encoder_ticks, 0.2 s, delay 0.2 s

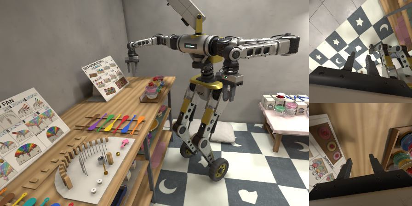R joints 88 105 -90 107 -78 76 -47, 325 -477 146, 20 22 -95, -74 67 0, 52. L joints 76 105 -73 128 -85 90 15, 265 419 167, 0 0 -100, -15 -99 0, 32. Torso joints 379. Base. Camera 979 923 552, -46 -78 -43, -83 55 -9
3051,3238,1024,3269,1163,2912,1516,52,2912,3247,1213,3503,1080,3074,2213,32,379,0,0,2048

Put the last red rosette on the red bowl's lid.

3058,3285,988,3102,1193,2827,1564,52,2912,3246,1213,3503,1080,3075,2214,32,379,0,0,2048
